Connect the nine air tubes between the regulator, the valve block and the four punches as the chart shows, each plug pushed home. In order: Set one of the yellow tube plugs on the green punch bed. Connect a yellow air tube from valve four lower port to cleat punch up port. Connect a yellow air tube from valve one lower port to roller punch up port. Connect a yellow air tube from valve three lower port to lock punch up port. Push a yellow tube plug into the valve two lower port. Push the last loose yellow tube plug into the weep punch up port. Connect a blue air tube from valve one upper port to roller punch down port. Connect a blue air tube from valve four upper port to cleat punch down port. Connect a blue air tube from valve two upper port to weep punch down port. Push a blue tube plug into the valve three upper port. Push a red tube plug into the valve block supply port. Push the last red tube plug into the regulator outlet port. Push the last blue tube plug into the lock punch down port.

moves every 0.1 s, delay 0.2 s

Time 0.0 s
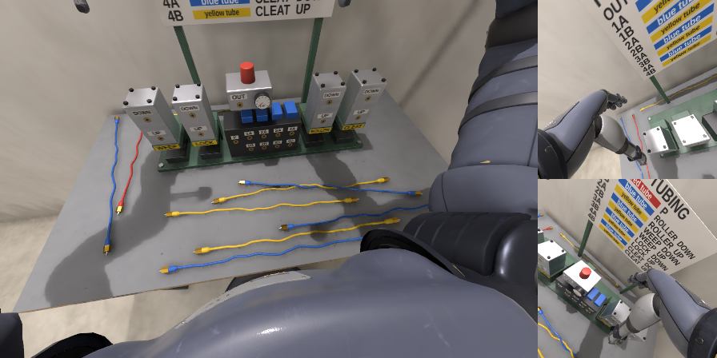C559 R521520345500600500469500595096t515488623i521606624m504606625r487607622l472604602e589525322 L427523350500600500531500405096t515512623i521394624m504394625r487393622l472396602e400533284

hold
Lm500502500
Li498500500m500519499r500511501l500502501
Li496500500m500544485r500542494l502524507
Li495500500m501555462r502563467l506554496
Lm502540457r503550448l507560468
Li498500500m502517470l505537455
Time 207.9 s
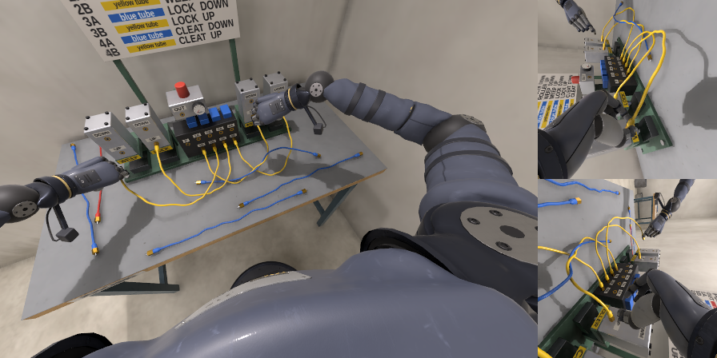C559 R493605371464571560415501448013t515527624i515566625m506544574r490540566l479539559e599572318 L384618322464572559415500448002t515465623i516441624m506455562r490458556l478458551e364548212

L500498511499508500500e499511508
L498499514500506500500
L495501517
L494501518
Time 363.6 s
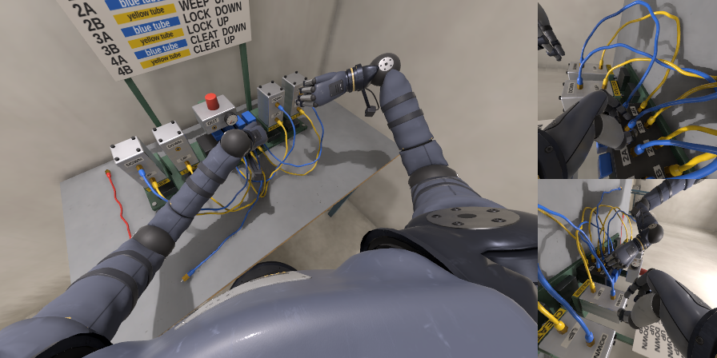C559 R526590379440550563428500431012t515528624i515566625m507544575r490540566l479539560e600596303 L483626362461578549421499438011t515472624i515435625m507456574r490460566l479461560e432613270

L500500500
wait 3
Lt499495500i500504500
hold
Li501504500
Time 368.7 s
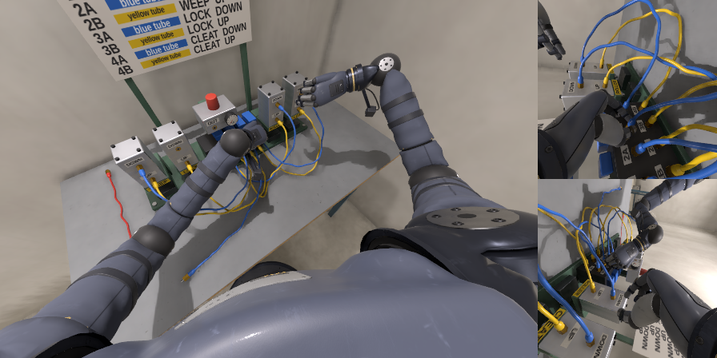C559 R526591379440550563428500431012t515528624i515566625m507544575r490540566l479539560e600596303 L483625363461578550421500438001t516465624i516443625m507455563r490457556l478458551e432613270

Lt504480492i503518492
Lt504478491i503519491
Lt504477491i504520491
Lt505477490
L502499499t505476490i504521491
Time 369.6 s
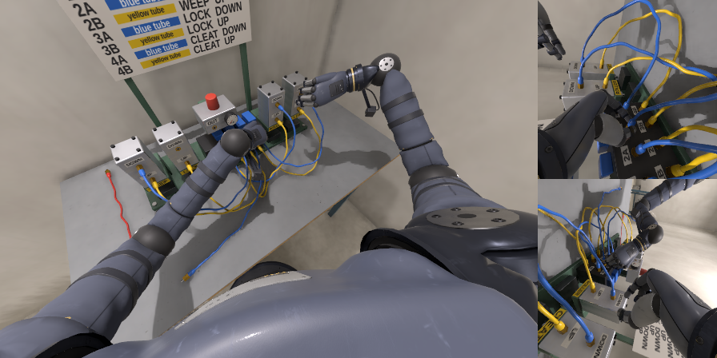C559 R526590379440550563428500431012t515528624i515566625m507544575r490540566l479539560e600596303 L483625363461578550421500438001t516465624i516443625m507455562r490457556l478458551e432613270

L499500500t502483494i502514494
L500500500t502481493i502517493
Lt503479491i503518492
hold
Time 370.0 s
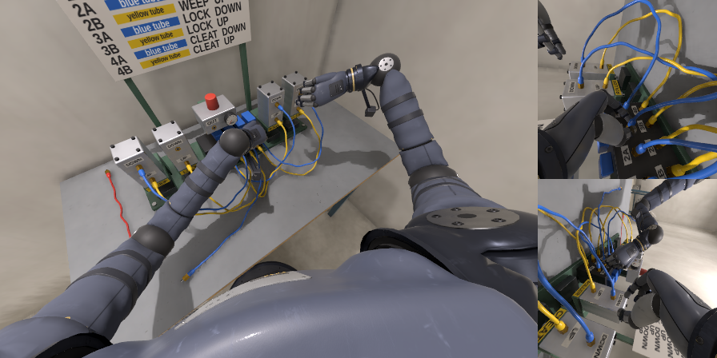C559 R526591379440550563428500431012t515528624i515566625m507544575r490540566l479539560e600596303 L483625363461578550421500438001t516465624i516443625m507455562r490457556l478458551e431613270

Lt503481493i503516494
Lt502488496i501510496
Lt500496499i500503499
L500501500t500501500i500499500
Lt500502500i500498500
L500500500t500503500i500497500
Lt500504500i499496500
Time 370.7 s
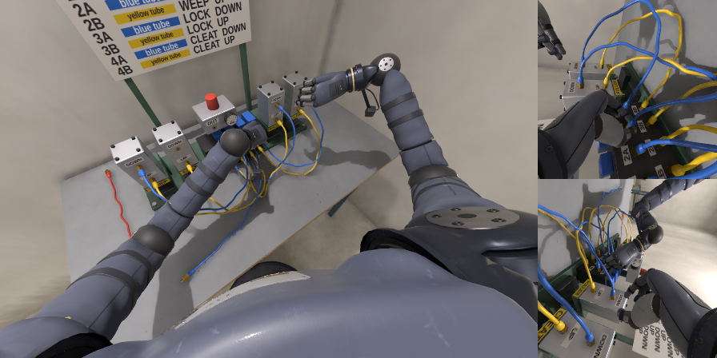C559 R526591379440550563428500431012t515528624i515566625m507544575r490540566l479539560e600596303 L483625363461578550421500438004t516467624i517441625m507455562r490457556l478458551e431613270

Lt500504500i499495500m500501505r500502504l500502504
Lt499503500m500501506r500501503l500501503
R499499499 L502497498t499504500i499495500r500502507l501502506
R498499499 L504492494m500502505r500501504l500501503
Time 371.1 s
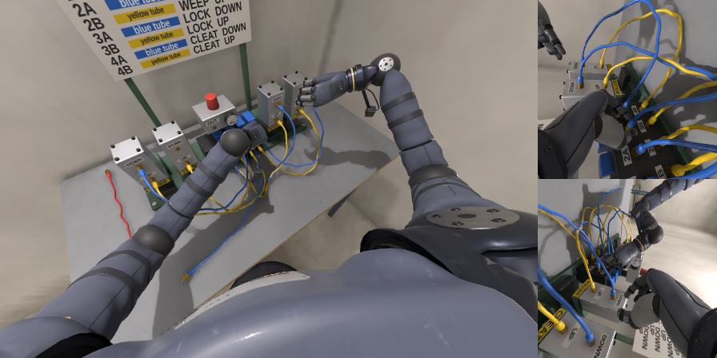C559 R526591379440550563428500431012t515528624i515566625m507544575r490540566l479539560e600596303 L483625363461578550421500438010t516471624i516436625m507456565r490458558l478459553e431613270

R497498498500499500500 L506486490m499502504r500500504l500500503
R497498498 L509479486m499501504r500500502l500500502
R496498497 L506477481501503500500r500500502
R495498497500499500500 L499479476503507501500m500499502
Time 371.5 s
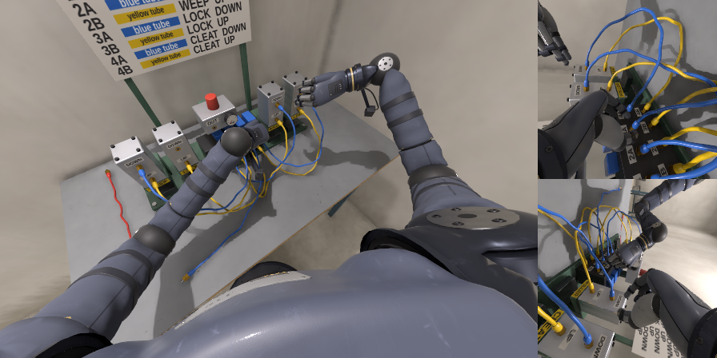C559 R525590379440550562428500430012t515528624i515566625m507544575r490540566l479539560e600596303 L485621360461578550421500438014t515474624i515432625m506458571r490459563l478460557e432613271

R495498497 L492483473504510502500r500500501l501500501
R494498497500499500500 L487486473505512502500m500499502r500501501
R494499497500499500500 L484488473506513502500
R495498498500499500500 L482488474506514502500r500501501
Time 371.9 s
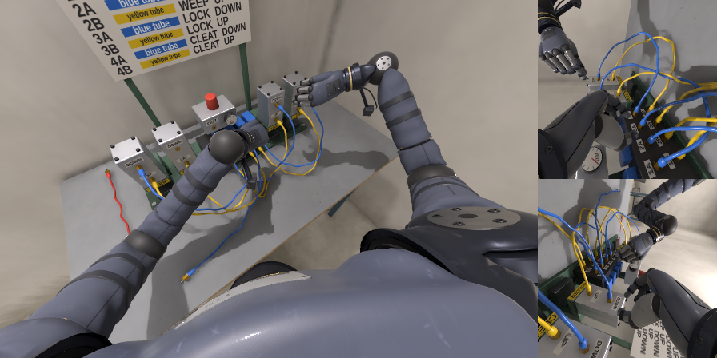C559 R523589378439550562429500430012t515528624i515566625m507544575r490540566l479539560e599596304 L484612350466574558414501448015t515474624i515432625m506457573r490459565l479460559e427613268

R496498498500499500500 L482488475506514502500
R495498498500499500500 L482489475506514502500
R495498498500498500500 L483490474506514503500
R495497497 L483490473506514503500
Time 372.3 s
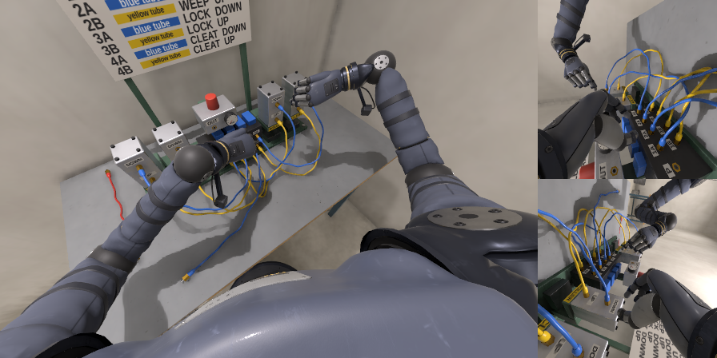C559 R522589377438550561430500429012t515528624i515566625m507544575r490540566l479539560e598596305 L478607340476568570407503465015t515474624i515432625m506457574r490460566l479460559e412613260

R496497497500499500500 L482489474506513502500
R495498497 L481489476505512501500
R495498497500499500500 L478489478505511501500
R495498497 L473488481505508501500
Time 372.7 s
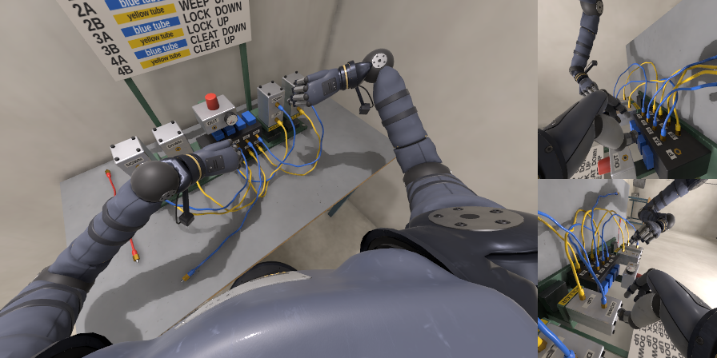C559 R519588375437550559431500427012t515528624i515566625m507544575r490540566l479539560e598596305 L470601327490559580401501487015t515474624i515432625m506457574r490460566l479460559e395608249

R495498497500499500500 L468488482504506501500
R495498497500499500500 L465489481504504500500
R495498497500499500500 L464489482504503500500
R495498498500499500500 L464489483503503500500
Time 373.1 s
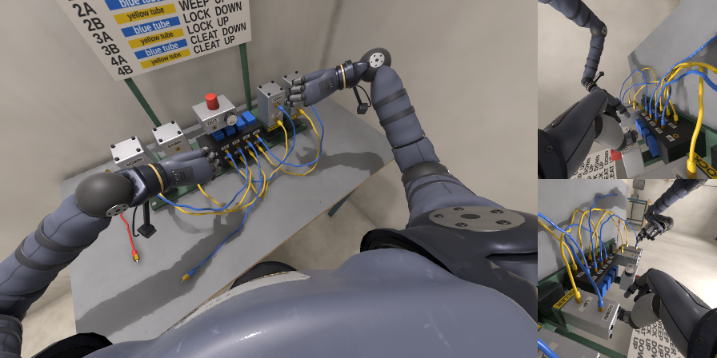C559 R517587374436550558432500426012t515528624i515566625m507544575r490540566l479539560e597596306 L458596319499553585400500499015t515474624i515432625m506457574r490460566l479460559e380597234

R496498498500498500500 L464489483503503500500
R496498498 L463489482504502500500
R497498499 L467490484504502499500
R498498498 L475492488
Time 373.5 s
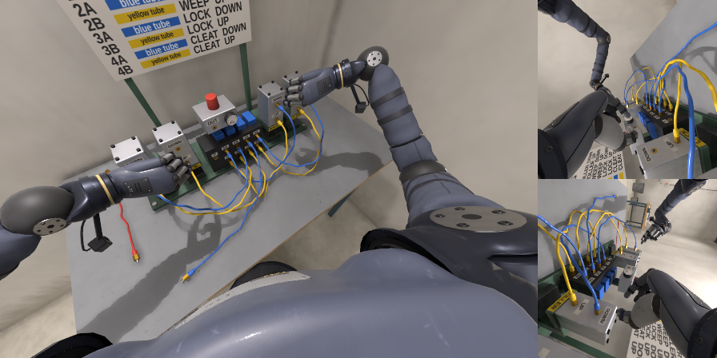C559 R515586373435550557434500425012t515528624i515566625m507544575r490540566l479539560e596596307 L443591311503548588400500503015t515474624i515432625m506457574r490460566l479460559e368577213

R498499499500499500500 L481495492502501500500
R498500500 L484496493502502500500
R498500499 L483496493
R498499498 L482495491502501500500
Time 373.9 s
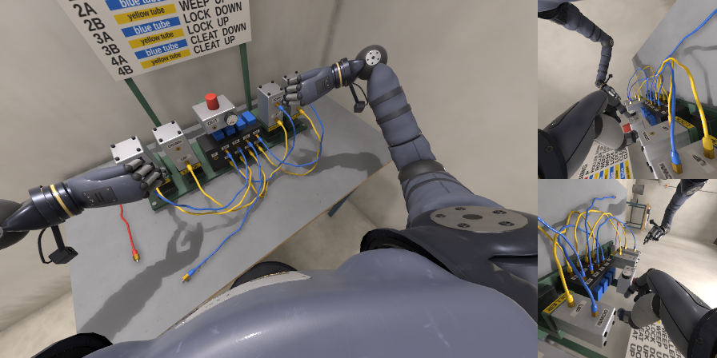C559 R514585373434550556435500424012t515528624i515566625m507544575r490540566l479539560e595596308 L432587305505545589400500505015t515474624i515432625m506457574r490460566l479460559e366556199

R498499498 L480495489
R498498498500499500500 L479494489502501500500
R497498498 L478494490503502500500e508495479
R496499499 L476494490e508504477
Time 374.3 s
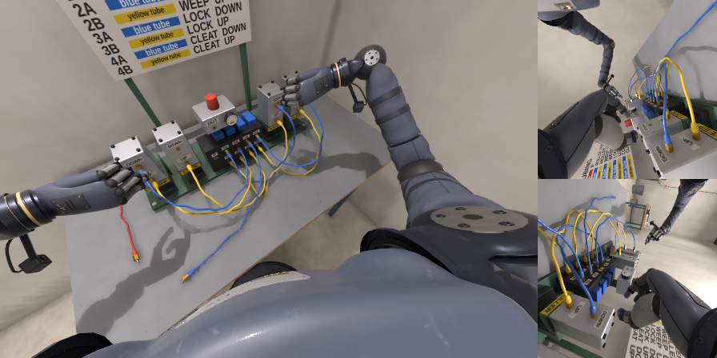C559 R513585372434550556435500424012t515528624i515566625m507544575r490540566l479539560e595596308 L423585301506543590400500507015t515474624i515432625m506457574r490460566l479460559e368542192

R496499498500499500500 L474493489502501500500e509507477
R496498498 L470496492502499500500e508508481
R496497497500499500500 L467500498500497500500e504509488
R495497498500499500500 L465505505498494500500e501509496
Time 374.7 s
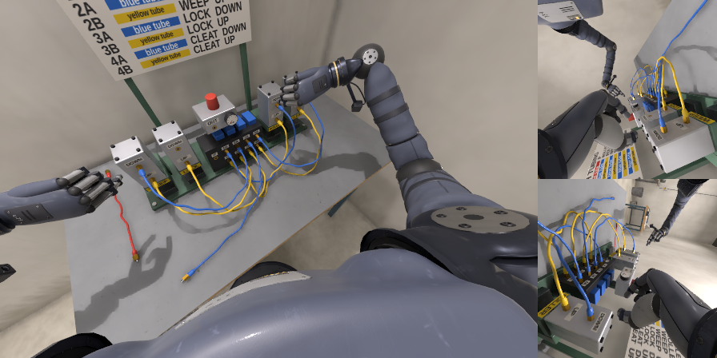C559 R511584371433550555436500423012t515528624i515566625m507544575r490540566l479539560e594596308 L413582297508539592400500508015t515474624i515432625m506457574r490460566l479460559e372541182

R494498498500499500500 L464510511497491499500e497510503
R494499498500499500500 L464514515496490499500e495509508
R495498498500499500500 L465513517496489500500e494504512
R495500497500499500500 L466515516496489500500
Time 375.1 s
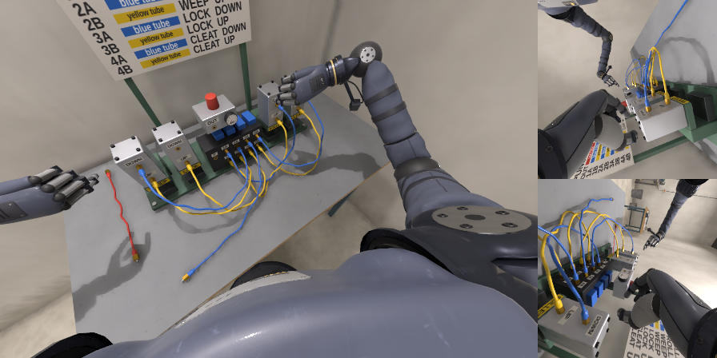C559 R509584370433550554437500422012t515528624i515566625m507544575r490540566l479539560e593597309 L397586299499542591400501498015t515474624i515432625m506457574r490460566l479460559e373547179

R495498498500499500500 L465513515496489500500
R495498498500499500500 L466515513496489500500
R495497497500499500500 L467516514496489500500
R495497497500499500500 L468518515496489500500
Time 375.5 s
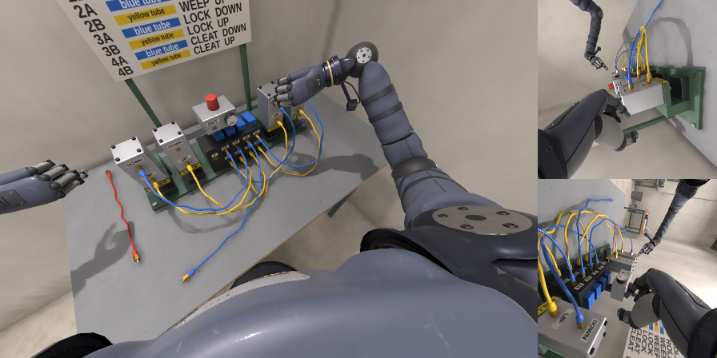C559 R506583369432550553439500421012t515528624i515566625m507544575r490540566l479539560e592596310 L380592306485548587402501482015t515474624i515432625m506457574r490460566l479460559e370548185

R495498497500499500500 L471519517496490499500
R495498497500498500500 L474522520496491499500
R495497498 L476524522496491499500
R495498499 L478526523497492499500
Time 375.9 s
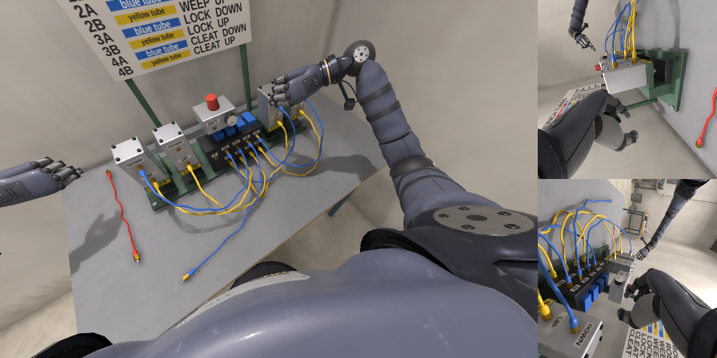C559 R504582368431550552440500420012t515528624i515566625m507544575r490540566l479539560e591596311 L366601313473553580406501467015t515474624i515432625m506457574r490460566l479460559e367551192

R495498498500499500500 L480527524497493499500
R495498497 L482527525497493499500
R495498497500499500500 L482527525497493499500e498521530
R495498497500498500500 L482527526497493499500e501525529
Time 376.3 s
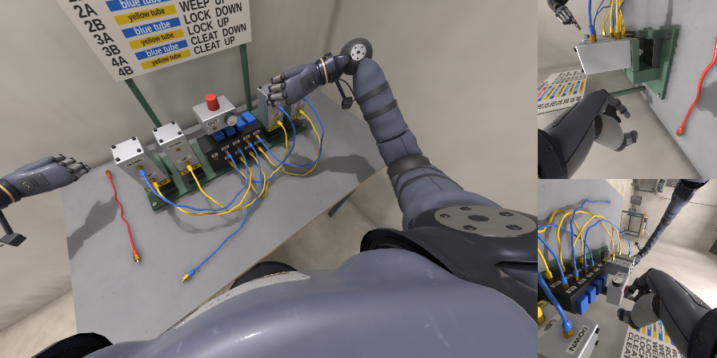C559 R502581367430550551441500419012t515528624i515566625m507544575r490540566l479539560e589596312 L357613323465558574410501457015t515474624i515432625m506457574r490460566l479460559e365556204

R495498497 L482528528497493499500e503525532
R495498498 L483526527497493499500e504521532
R496499498500499501500 L485524523497494499500e505520529
R498498499 L489518518498495499500
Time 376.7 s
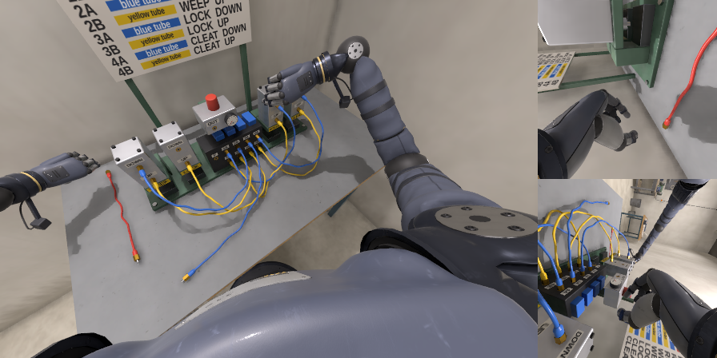C559 R500580365429551550443500418012t515528624i515566625m507544575r490540566l479539560e588595313 L348625335459562567415500448015t515474624i515432625m506457574r490460566l479460559e365565218

R498498499500499500500 L493513513499496500500
L496508508
L498503503500499500500
hold
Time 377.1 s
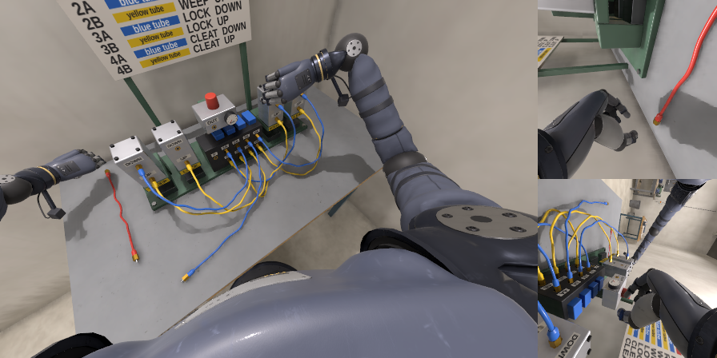C559 R498579365429550549444500417012t515528624i515566625m507544575r490540566l479539560e587595314 L344631341456564563418500442015t515474624i515432625m506457574r490460566l479460559e367571228

hold
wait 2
L500503500
L500505500
L501509500
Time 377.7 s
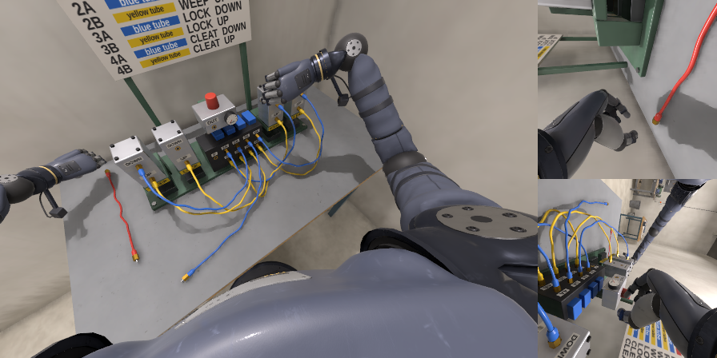C559 R498579365429550549444500417012t515528624i515566625m507544575r490540566l479539560e586595314 L343632342455564562419500442015t515474624i515432625m506457574r490460566l479460559e367572230

L501511500
L500514500
L499516500
L500517500e507517503
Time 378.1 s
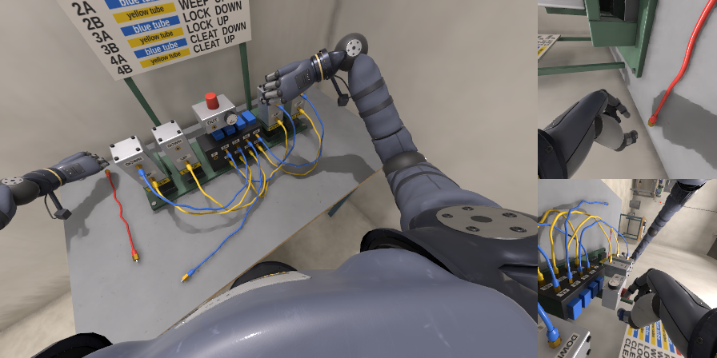C559 R498579365429550549444500417012t515528624i515566625m507544575r490540566l479539560e586595314 L343636342455564562419500442015t515474624i515432625m506457574r490460566l479460559e368574231

L500516501e508518503
L500515501
L499513501
L500510500
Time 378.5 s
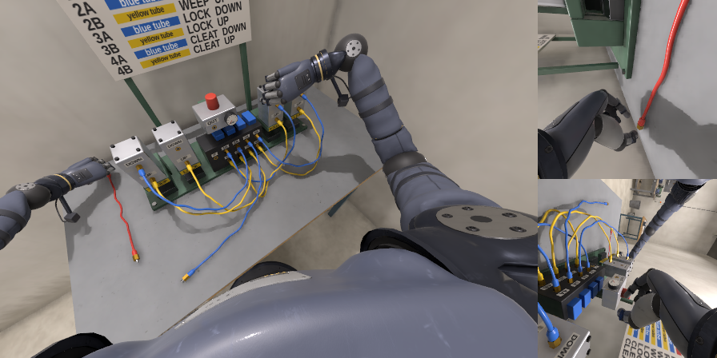C559 R498579365429550549444500417012t515528624i515566625m507544575r490540566l479539560e587595314 L343644342455564562419500442015t515474624i515432625m506457574r490460566l479460559e371581232

L501507500
L500503500
L500501499
hold
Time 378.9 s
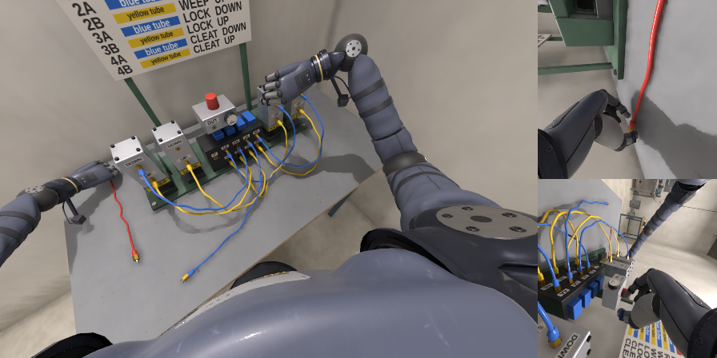C559 R498579365429550549444500417012t515528624i515566625m507544575r490540566l479539560e587595314 L343648343455564562419500442015t515474624i515432625m506457574r490460566l479460559e372585234

hold
L500501500t500496500i500503500
Lt500489500i501510500
L500501500i501511500
Lt501497499i500503499
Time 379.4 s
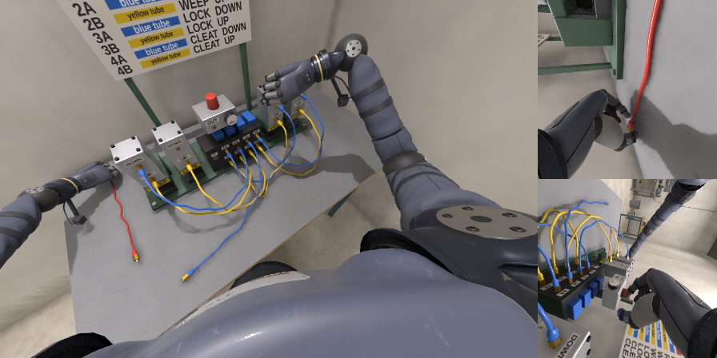C559 R498579365429550549444500417012t515528624i515566625m507544575r490540566l479539560e587595314 L343649343455564562419500442014t515474624i515432625m506457574r490460566l479460559e372585234

Lt501491497i501509497m500500497r500499498l500500499
Lt501487496i502512496r500500497l500500497
Lt501491498i501508498m500500497r500500497
Lt501491497i501508497m500500497r500500497l501500498
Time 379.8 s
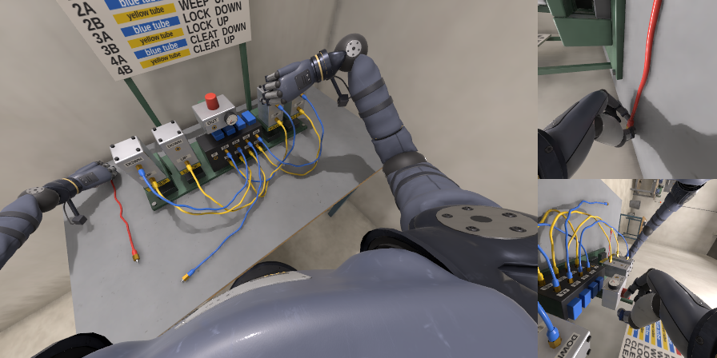C559 R498579365429550549444500417012t515528624i515566625m507544575r490540566l479539560e586595314 L343649343455564562419500442003t515466624i516440625m506456574r490460566l479460559e372585234

Lt501493498i501507498m500500497r500500497l501499498
Lm500500497r500500497l500499498
L500500500m500500497r500500497l500500498
L501496499501500501500m500500497r500499497l500500498
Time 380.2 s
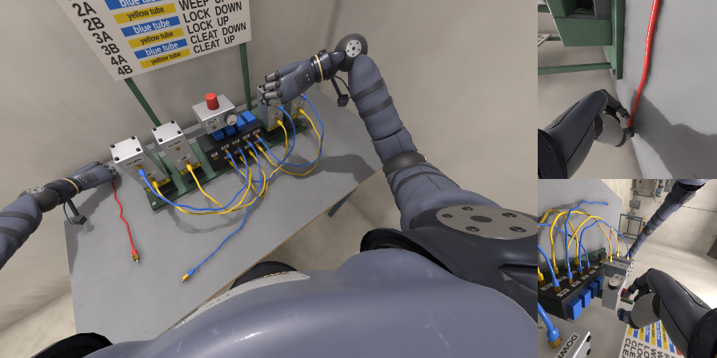C559 R498579365429550549444500417012t515528624i515566625m507544575r490540566l479539560e586595314 L343649343455564562419500442001t515465624i516441625m506456569r490460561l479460555e372585234

L503490498502501502500m500500497l500500498
L503483496504501503500t501491497i501508497m500500497r500499498l500499498
L504478494506501503500m500500497e496497480
L505474492507501504500e496498477
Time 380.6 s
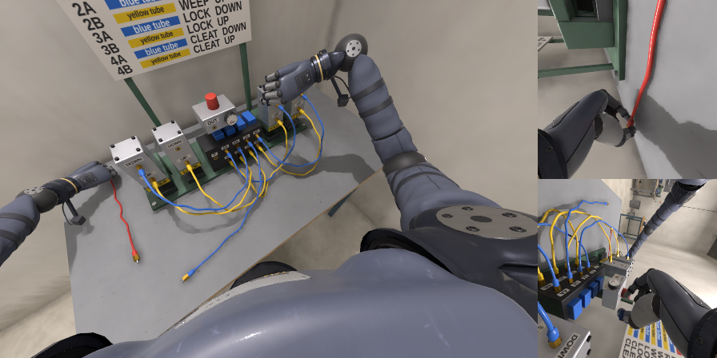C559 R498579365429550549444500417012t515528624i515566625m507544575r490540566l479539560e587595314 L344646342454562564418500442001t515465624i516441625m506456566r490459558l479460552e372584232

L506473492507501505500m500499498r499499499l500499499
L508473492507501505500
L508474492507501504500e498497479
L508474491507502504500e500500479
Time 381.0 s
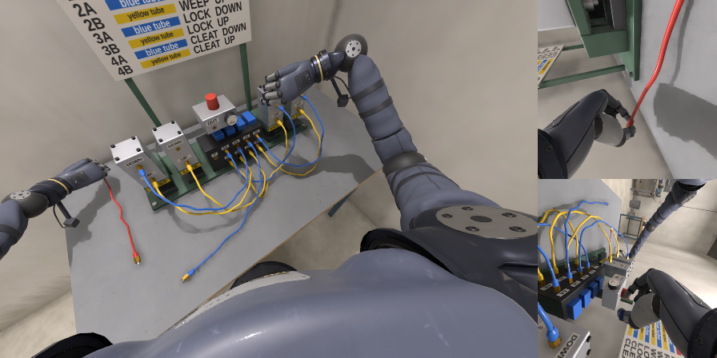C559 R498579365429550549444500417012t515528624i515566625m507544575r490540566l479539560e587595314 L346635339451552570418500443001t515464624i516441625m506455563r490458557l478458551e370583222

L508475490507502504500e500500479
L510476489506502504500e501499479
L511476488506503503500t501492498r500499499e502501479
L512476487506503503500e504503478
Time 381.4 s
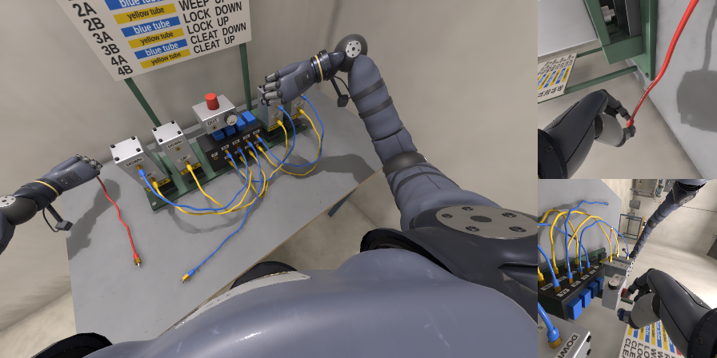C559 R498579365428550549444500417012t515528624i515566625m507544575r490540566l479539560e587595314 L350623335450541576416500445002t515464624i516441625m507455562r490458556l478458551e369581213

L511478485506503503500t501490497i502510497e505503478
L510477485506503503500t501491498i501508498e506504478
L510478485506503503500t501489497i502511497e508508480
L510478486506503503500t501487496i502513496e509510481
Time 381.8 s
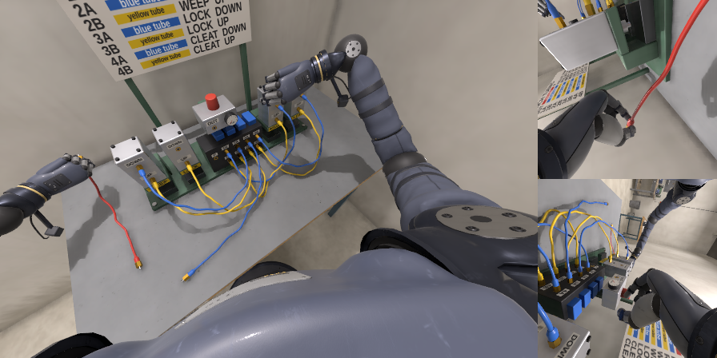C559 R498580365428550549444500417012t515528624i515566625m507544575r490540566l479539560e587595314 L355613329452532582414501449001t515464624i516441625m507455562r490457556l478458551e371582203

L510478486506503504500t502485494i503516494e508508482
L511478486507503504500t502483493i503517493e509508483
L511478486507503503500t502481492i503519492e511511484
L511478486506503503500t502480492i502520491e512512486
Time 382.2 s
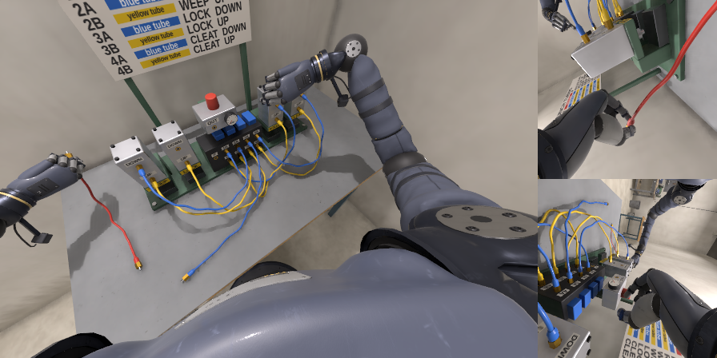C559 R498579365428550549444500417012t515528624i515566625m507544575r490540566l479539560e587595314 L360602323454522586412500453001t515463624i517441625m507455562r490457556l478458551e374585195

L512479486505504503500e510509487
L514480486505505503500t503482493i503518493e510507487
L516482486505505502500t503484494i503515494e510508488
L518484487504506501500t502487495i502513495e509508491
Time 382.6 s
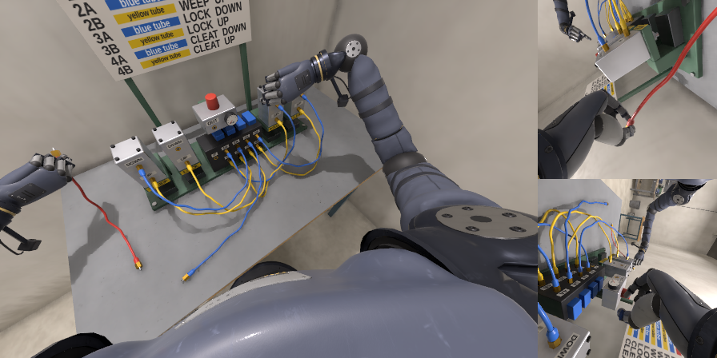C559 R498579365428550549444500417012t515528624i515566625m507544575r490540566l479539560e587595314 L365592317459512590409500458000t514463624i516441625m507455562r490457556l478458551e379589188

L519486488504508501500t502489496i502511496e508508493
L521487489503510501500t502491497i502509497e509510496
L523489490502510500500e511516500
L523489490502510500500i501509497
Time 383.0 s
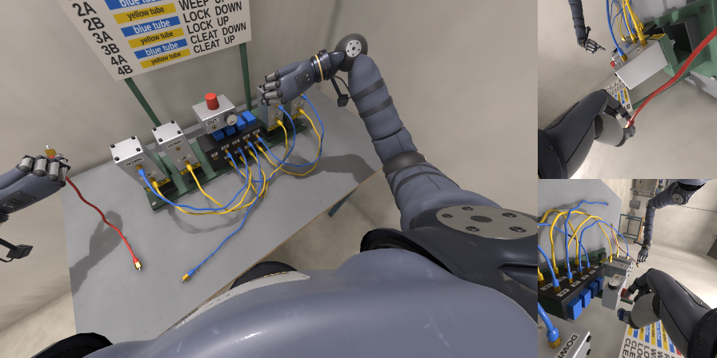C559 R498579365429550549444500417012t515528624i515566625m507544575r490540566l479539560e586595314 L372586312466506594406500466001t515464624i516441625m507455562r490457556l478458551e383592183

L523490489502511500500t501492498i500508498
L523490489502511500500
L524491489502511500500i501508497
L523491489502511500500e507511503
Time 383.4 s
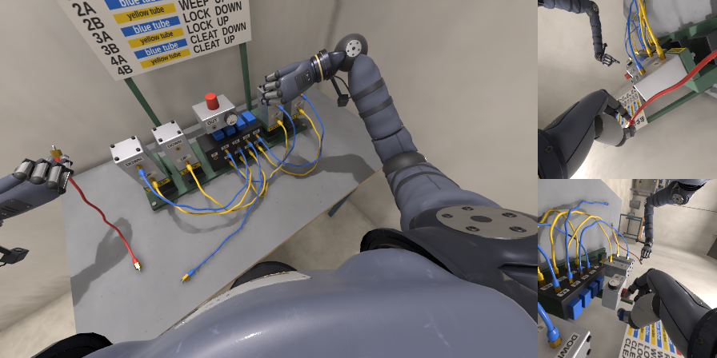C559 R498579365429550549444500417012t515528624i515566625m507544575r490540566l479539560e586595314 L384580307484503599401501484001t515464624i516441625m507455562r490457556l478458551e387597183

L523491489502511500500e507512505
L523491490502511501500e504507504
L523491491502510501500e501502503
L523493493501510500500e499500503
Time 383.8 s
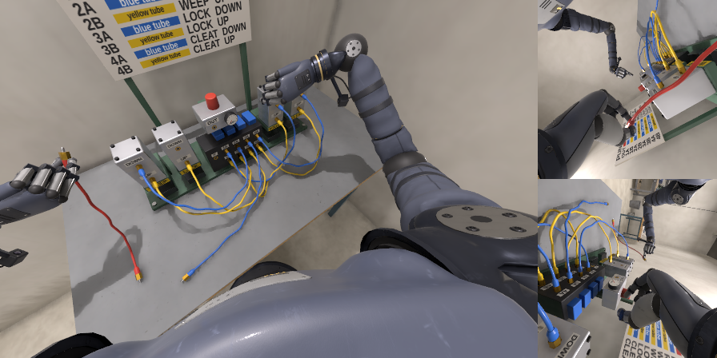C559 R498579365429550549444500417012t515528624i515566625m507544575r490540566l479539560e586595314 L395576302500500600400501500001t515464624i516441625m507455562r490457556l478458551e390601184

L523496495500509500500e500504506
L524500497499507501500e503508508
L525504498497506501500e502505505
L526506499496506501500e498499501
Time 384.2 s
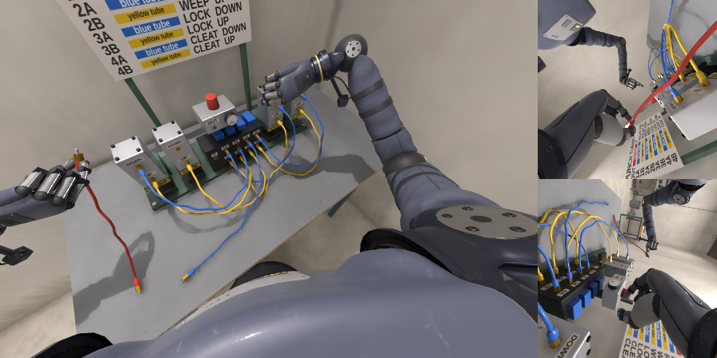C559 R498579365429550549444500417012t515528624i515566625m507544575r490540566l479539560e587595314 L406574299514499599401500514001t515464624i516441625m507455562r490457556l478458551e390602185

L526509499495505501500e496495499
L527510500495504501500e495495499
L527512501495503501500e494494500
L527512503495503501500
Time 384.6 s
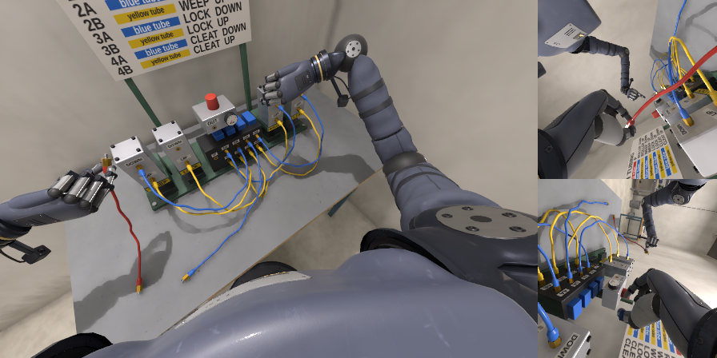C559 R498579365429550549444500417012t515528624i515566625m507544575r490540566l479539560e587595314 L418578299521505598402499521001t515464624i516441625m507455562r490457556l478458551e390603187

L527512504495504502500i501508498
L527511504495504502500t502489496i502510497
L527511503494503501500t502487495i502512496
L527510502494503501500t502485494i502515494e488490511
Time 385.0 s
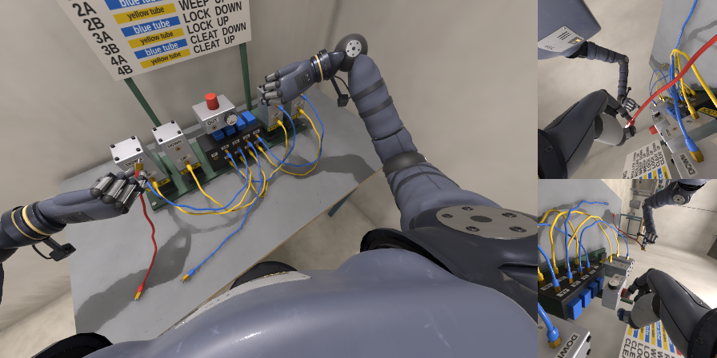C559 R498579365429550549444500417012t515528624i515566625m507544575r490540566l479539560e586595314 L430583300526513596404499527001t515464624i516441625m507455562r490457556l478458551e386600188

L527510502495504502500t502483494i503517494e488490513
L525509501496504502500t502481493i503519493e490494515
L522508501496503501500t503480492i504520492
L517506501496502500500
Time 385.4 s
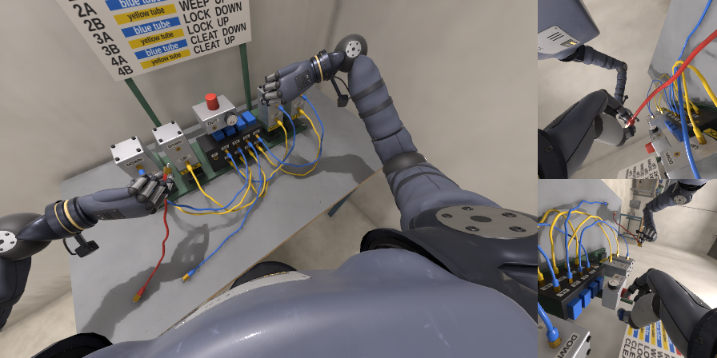C559 R498580365429550549444500417012t515528624i515566625m507544575r490540566l479539560e587595314 L442589302531521593405499531000t515463624i516441625m507455562r490457556l478458551e381597193

L511504501497502500500
L505503501t502484494i499517493
L502501500t503491498i497511496
Lt504494498i497509496
